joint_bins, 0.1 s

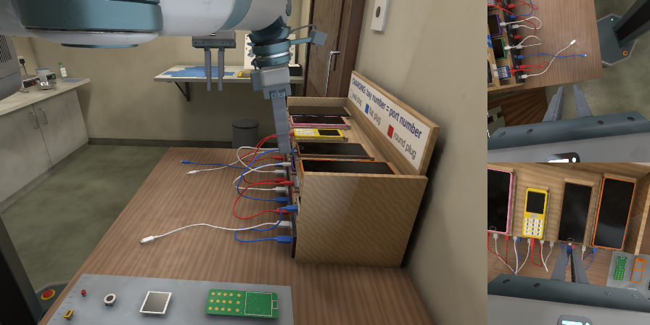R joints 89 32 -92 89 -100 84 -107, 708 -180 173, 17 -4 -98, -26 -97 0, 11. L joints 84 46 -79 100 96 -90 -51, 605 229 209, -5 -20 -98, -96 26 0, 24. Torso joints 757. Camera 524 -717 416, 16 88 -45, 98 -18 0

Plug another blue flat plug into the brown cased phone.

128 128 128 128 128 128 128 0 128 128 128 128 128 128 128 48 128
